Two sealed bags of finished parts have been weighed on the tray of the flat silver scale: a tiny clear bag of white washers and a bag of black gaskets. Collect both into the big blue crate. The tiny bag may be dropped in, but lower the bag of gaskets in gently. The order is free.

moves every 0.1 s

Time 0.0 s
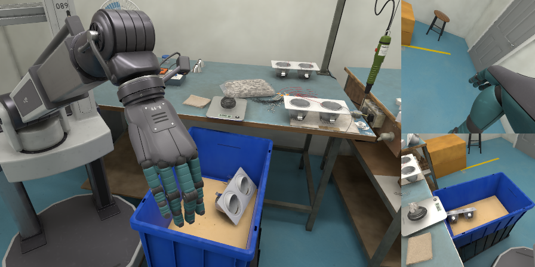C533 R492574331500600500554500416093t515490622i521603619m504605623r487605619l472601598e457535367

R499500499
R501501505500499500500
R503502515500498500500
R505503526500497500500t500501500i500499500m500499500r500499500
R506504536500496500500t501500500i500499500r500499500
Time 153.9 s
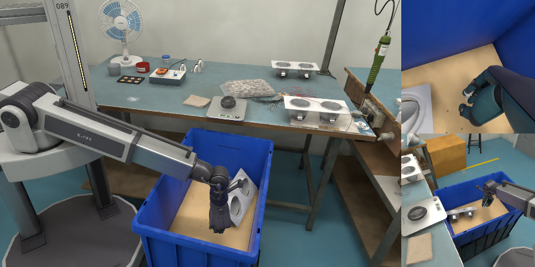C533 R521718435490587549518550415013t515535622i522567623m504559622r487561619l472562608e494651435

Rm503515504
hold
Rm503512503
Ri498485495m503511503
Rm503510503
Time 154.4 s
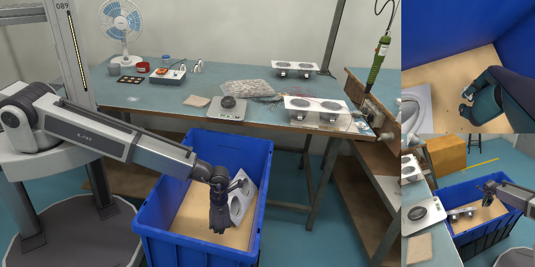C533 R521718435490587549518550415011t515535622i520560622m504563623r487561619l472562608e494651435

Rm503510503
Rm503510503
Rm503510503
Rm502509503
hold
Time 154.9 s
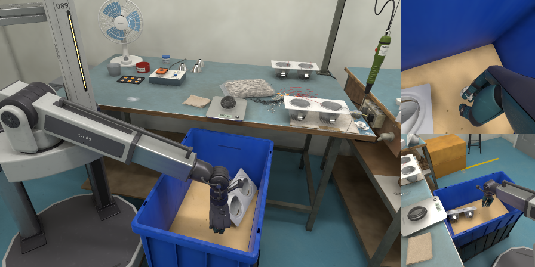C533 R521718435490587549518550415011t515535622i520559622m504563624r487561619l472562608e494651435

Ri499488496
Rm502508502
Rm502507501
hold
hold
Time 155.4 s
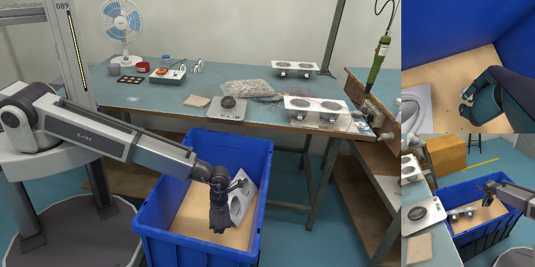C533 R521718435490587549518550415009t515535622i520557621m504561623r487561619l472562608e494651435

Ri500490496
hold
hold
Ri499488496m502509503
hold
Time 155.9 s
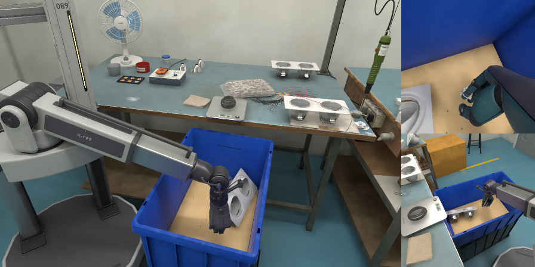C533 R521718435490587549518550415009t515535622i521558621m504560622r487561619l472562608e494651435

hold
Ri498489496m501509504
hold
Rm501510504
hold
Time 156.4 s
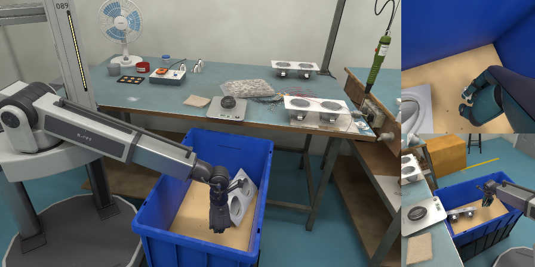C533 R521718435490587549518550415009t515535622i521559622m504558623r488561619l472562608e494651435

Rm501511503
Rm501512503
hold
hold
hold
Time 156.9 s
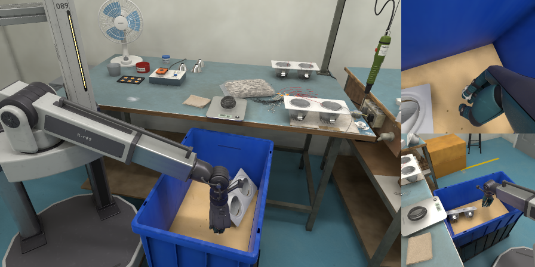C533 R521718435490587549518550415009t515535622i521559622m504559623r488561619l472562608e494651435

Rm501512504
Rm501513504
hold
hold
hold
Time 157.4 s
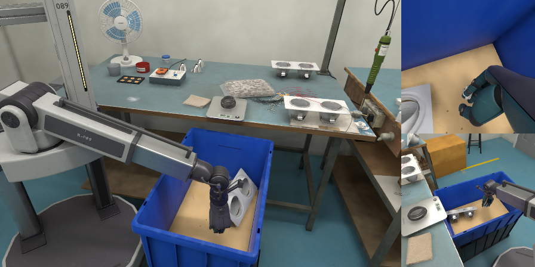C533 R521718435490587549518550415010t515535622i521560622m504560623r487561619l472562608e494651435

Rm501513503
hold
hold
hold
hold
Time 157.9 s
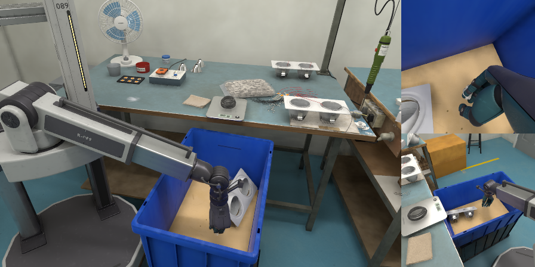C533 R521718435490587549518550415010t515535622i521560622m504560623r487561619l472562608e494651435

hold
hold
hold
hold
hold
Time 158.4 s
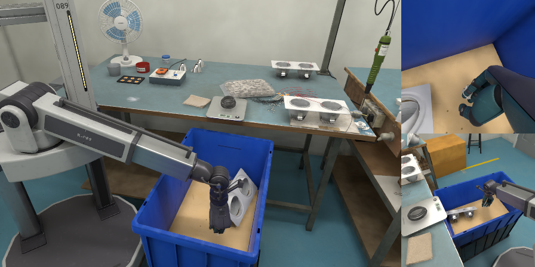C533 R521718435490587549518550415010t515535622i521560622m504560623r487561619l472562608e494651435

hold
hold
hold
hold
hold
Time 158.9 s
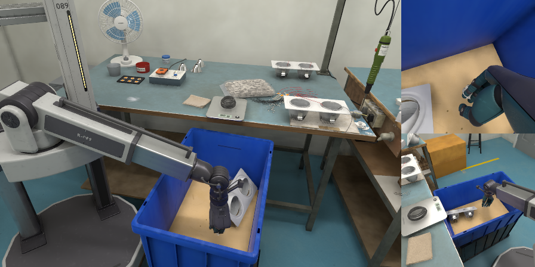C533 R521718435490587549518550415011t515535622i521560622m504560623r488561619l472562608e494651435

hold
hold
hold
hold
hold
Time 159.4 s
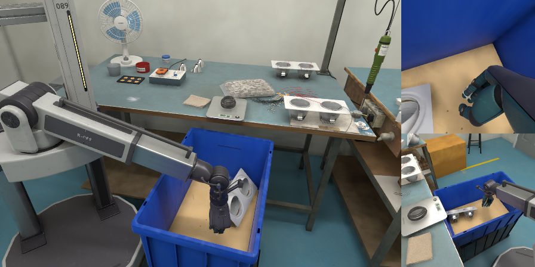C533 R521718435490587549518550415011t515535622i521561622m504560623r487561619l472562608e494651435

hold
hold
hold
hold
hold
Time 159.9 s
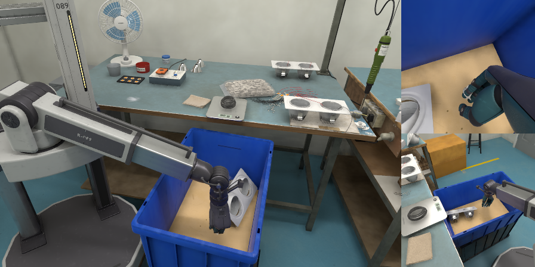C533 R521718435490587549518550415011t515535622i521561622m504560623r487561619l472562608e494651435

Rm502512503
hold
hold
hold
Rm501511503
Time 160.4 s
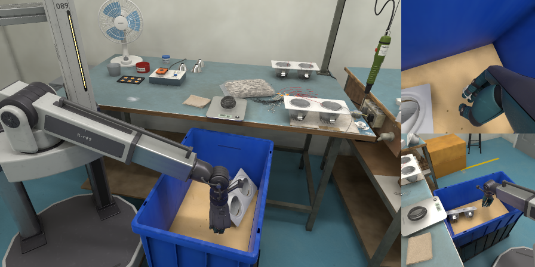C533 R521718435490587549518550415011t515535622i521560622m504561623r487561619l472562608e494651435

hold
hold
hold
Rm501510503
Ri499487496
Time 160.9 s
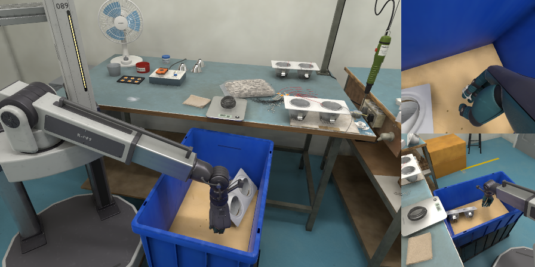C533 R521718435490587549518550415010t515535622i521560622m504560623r487561619l472562608e494651435

hold
hold
hold
hold
hold
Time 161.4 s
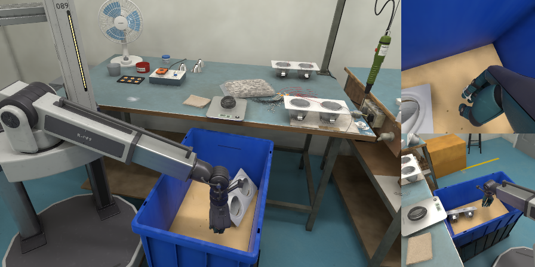C533 R521718435490587549518550415010t515535622i521560622m504560623r488561619l472562608e494651435

hold
hold
hold
hold
hold
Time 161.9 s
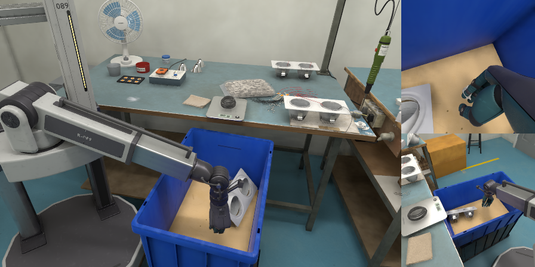C533 R521718435490587549518550415010t515535622i521560622m504560623r488561619l472562608e494651435

hold
Rm501511503
hold
hold
hold
